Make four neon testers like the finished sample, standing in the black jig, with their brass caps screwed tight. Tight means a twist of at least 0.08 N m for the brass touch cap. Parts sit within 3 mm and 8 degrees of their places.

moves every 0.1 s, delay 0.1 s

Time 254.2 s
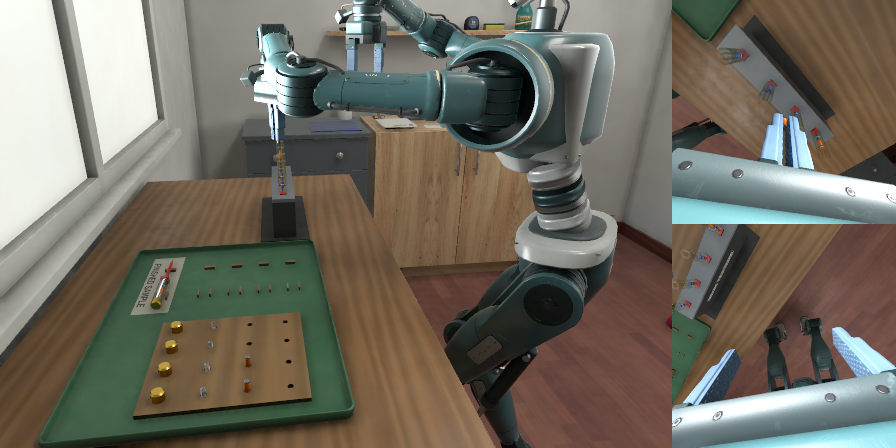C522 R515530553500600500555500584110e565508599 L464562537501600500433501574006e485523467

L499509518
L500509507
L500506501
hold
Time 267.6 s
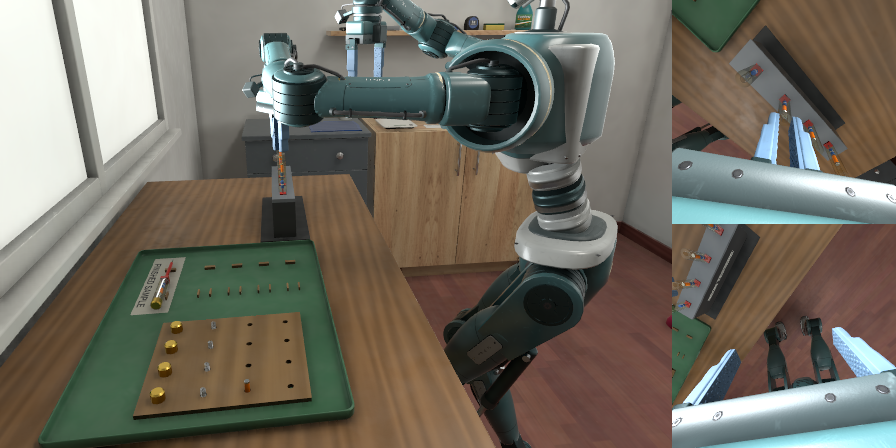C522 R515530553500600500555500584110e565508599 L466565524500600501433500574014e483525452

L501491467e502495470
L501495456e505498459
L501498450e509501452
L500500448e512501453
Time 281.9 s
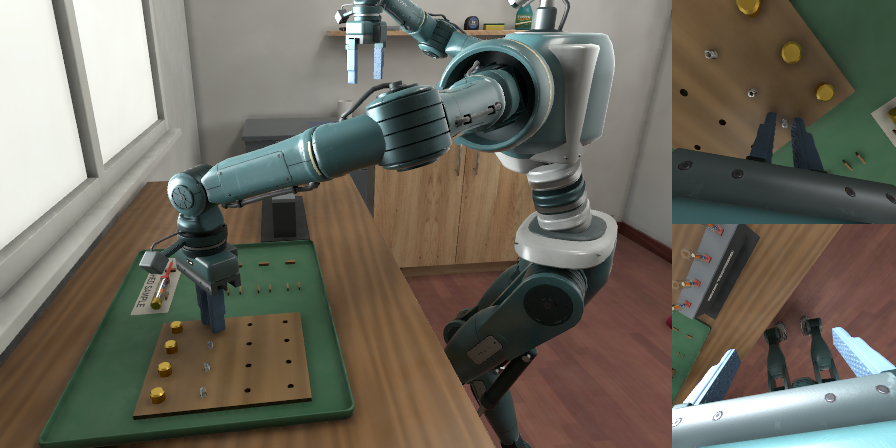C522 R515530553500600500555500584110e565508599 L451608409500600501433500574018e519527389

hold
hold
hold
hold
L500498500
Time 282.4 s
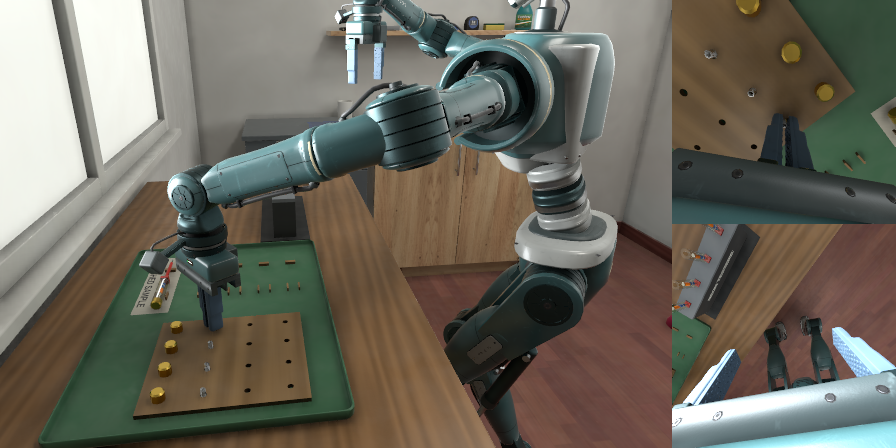C522 R515530553500600500555500584110e565508599 L451608409500600501433500574006e519527389

L500493500
L500485501
L500477507
L501472516
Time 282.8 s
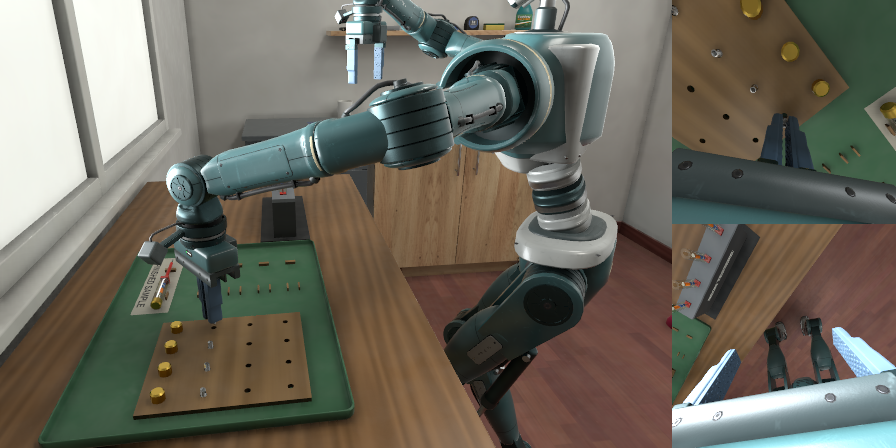C522 R515530553500600500555500584110e565508599 L451601411500600501433500574006e520526388

L502473530
L503477541
L503479546
L503478548
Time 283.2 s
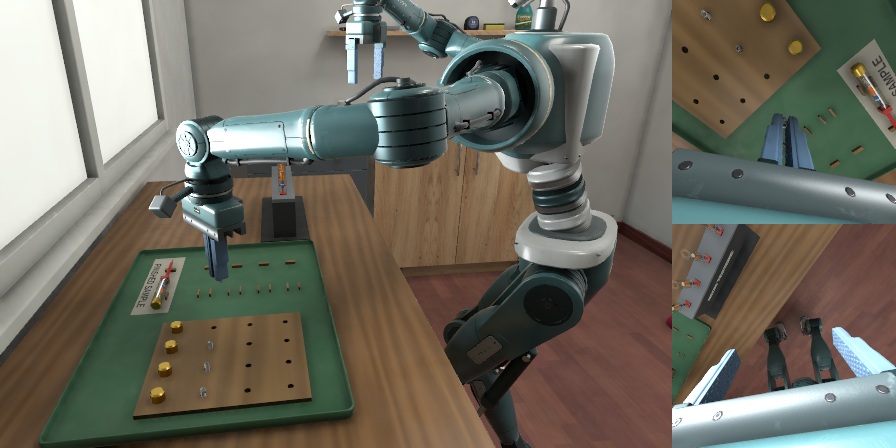C522 R515531553500600500555500584110e565508599 L452590427500600500433500574006e517527390

L503477549
L504478548
L504478548
L503477549
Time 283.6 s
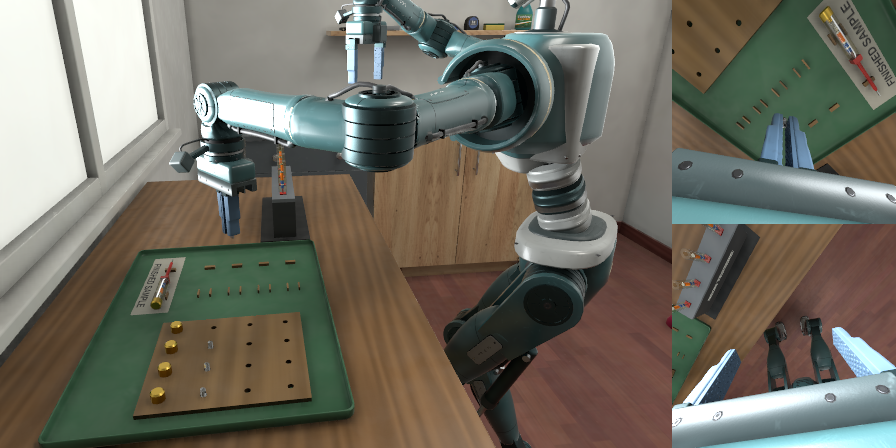C522 R515530553500600500555500584110e565508599 L454580448500600501433500574006e508529397

L503478548e476501524
L504480548
L505479549
L504480549
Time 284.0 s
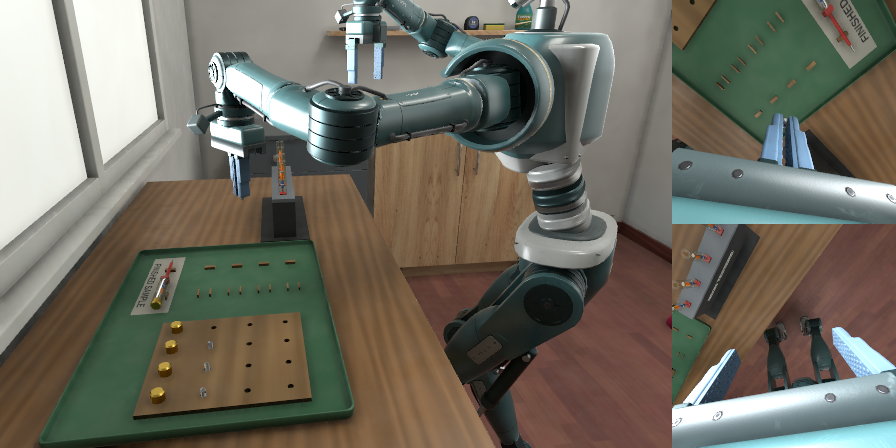C522 R515530553500600500555500584110e565508599 L455571470500600500433500574006e498530410

L503481549
L504482550
L504485551
Re500500500 L503489552e485488542
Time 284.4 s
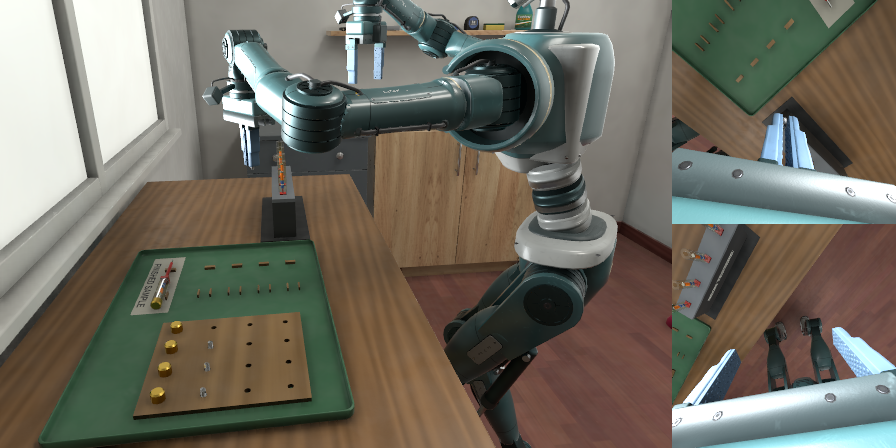C522 R515530553500600500555500584110e565508599 L457563492501600500433500574006e488529427

L504494552e488487542
L505497553e491492544
L505500553
L504502553
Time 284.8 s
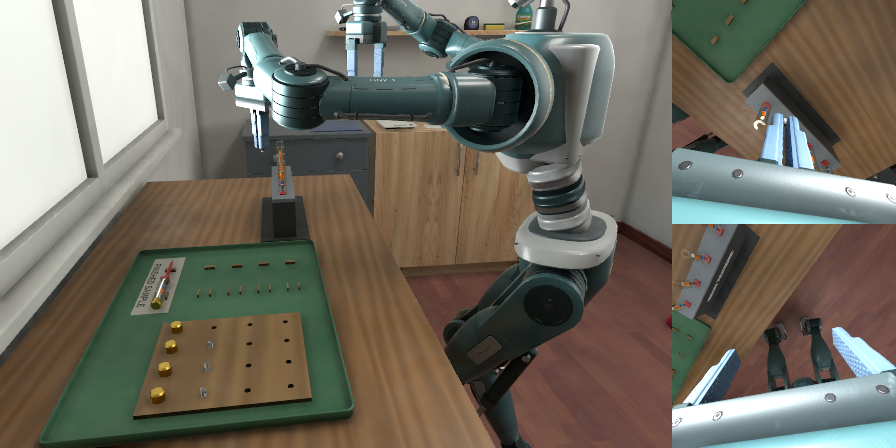C522 R515531553500600500555500584110e565508598 L459561515501600500433501574006e484525447

L505502552
L506502552
L505502553
L505502551
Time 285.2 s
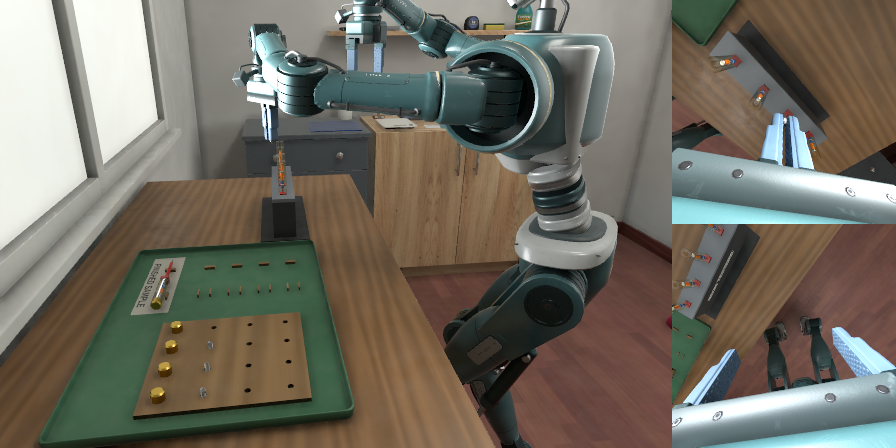C522 R515530553500600500555500584110e565508598 L461562539501600500433501574006e485523470

L504501546
L503501540
L502504528
L500508516
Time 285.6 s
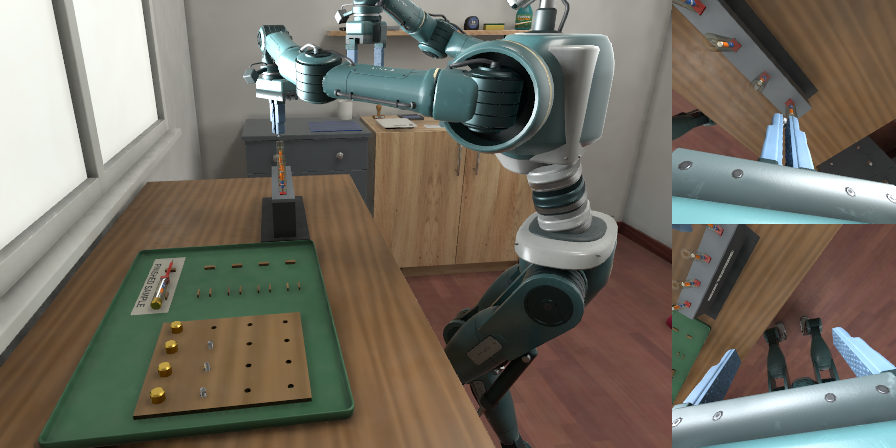C522 R515530553500600500555500584110e565508598 L462563556501600500433500574006e491521488

L499508507
L499506502
hold
hold
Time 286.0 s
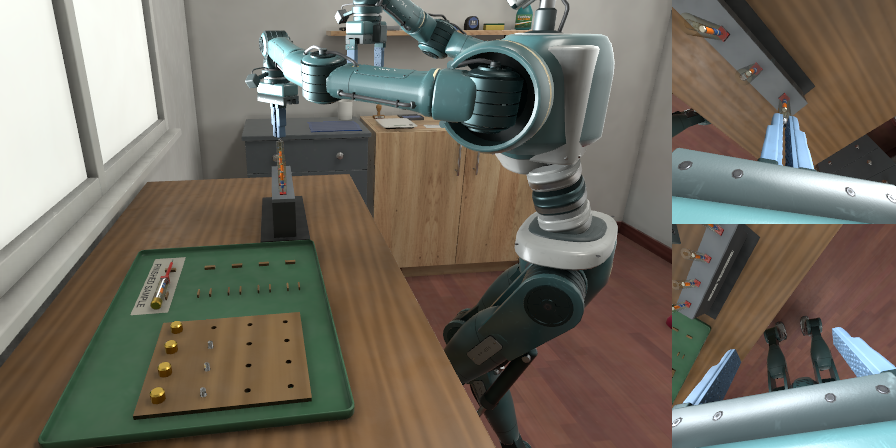C522 R515530553500600500555500584110e565508598 L462566558500600501433500574006e492522490

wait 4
L500501500
L499502499
L499503499
L500504499
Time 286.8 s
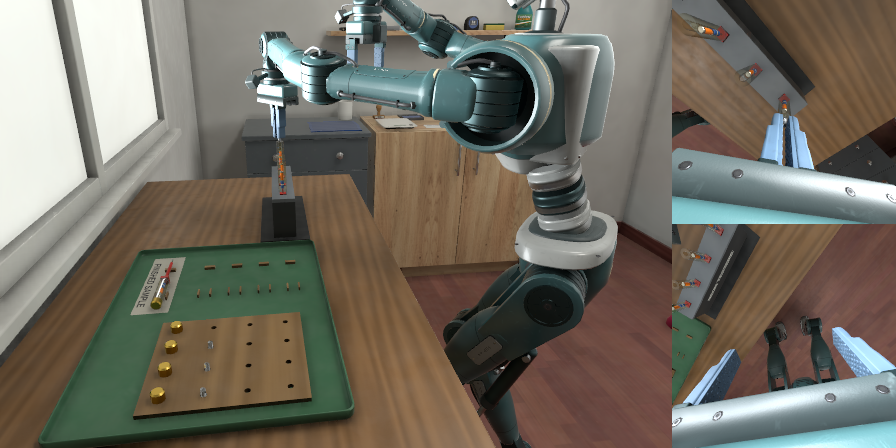C522 R515530553500600500555500584110e565508598 L462566558500600501433500574006e492523490

L501505500
L500504501
hold
L500500500
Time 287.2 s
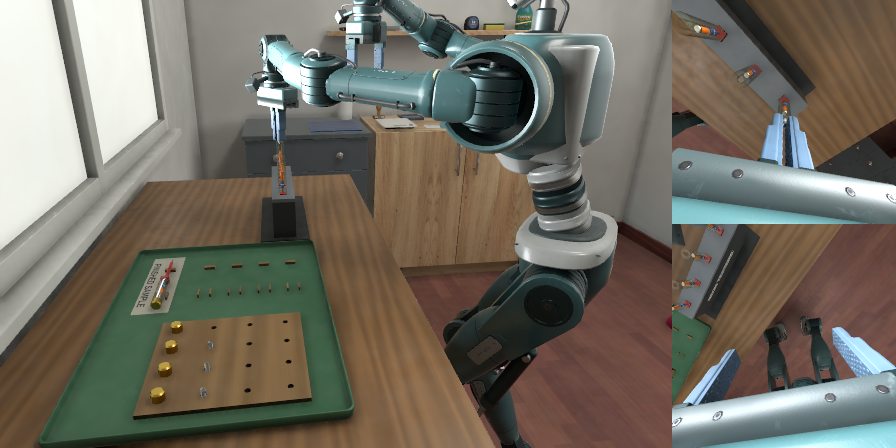C522 R515530553500600500555500584110e565508598 L462568558500600501433500574006e492523490

hold
hold
L500500500500500500514
L500500500500500500508
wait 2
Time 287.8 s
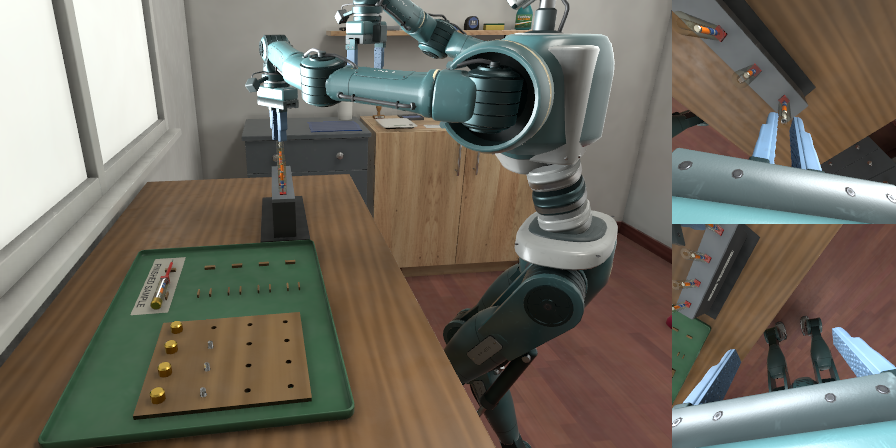C522 R515530553500600500555500584110e565508598 L462568558500600501433500574014e492523490

L500499500
L500493498
L500487495500500500506
L499487486
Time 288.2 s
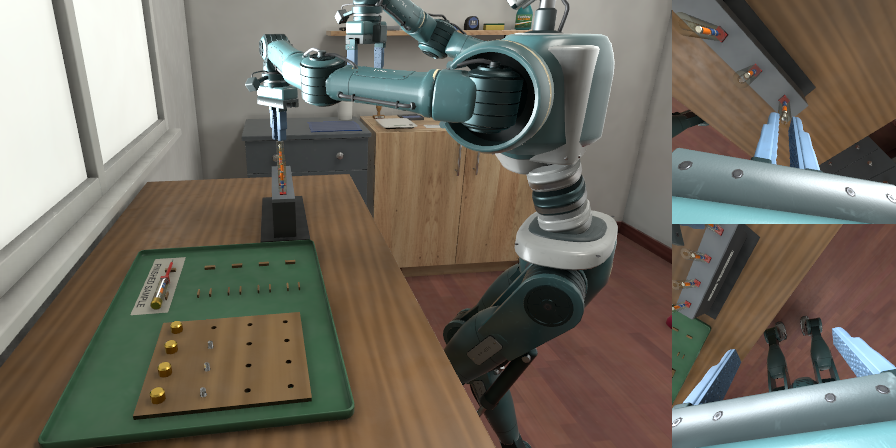C522 R515531553500600500555500584110e565508598 L462566557500600501433500574014e492522489

L498491474
L497495461
L497498454
L497499449
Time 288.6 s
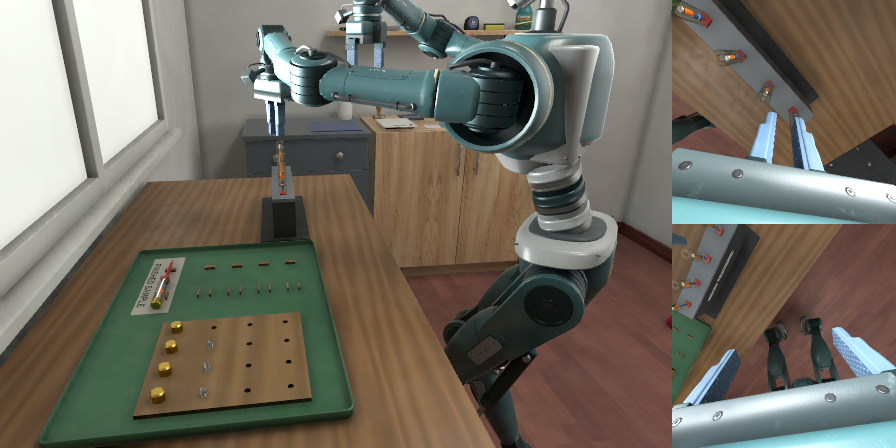C522 R515531553500600500555500584110e565508598 L461562544500600501433499574020e486523472

L497499447
L497499447
L498499447
L498499447
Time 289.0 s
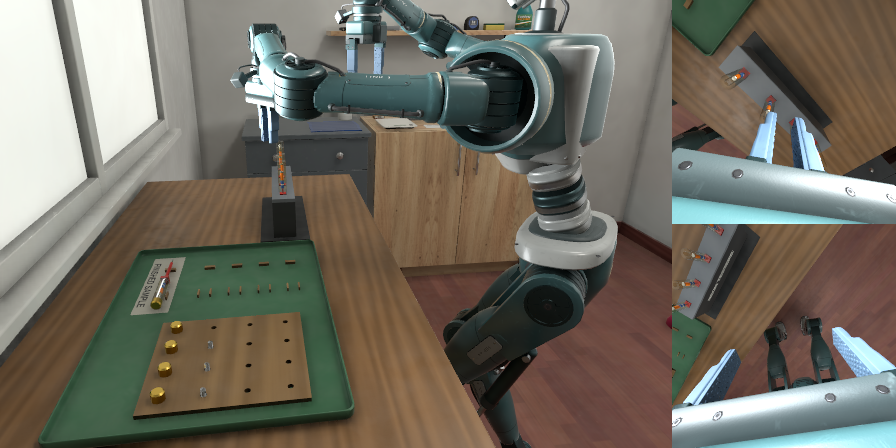C522 R515531553500600500555500584110e565508599 L460562521500600501433499574020e484525449

L497499446
L496502446
L497505447
L497509448
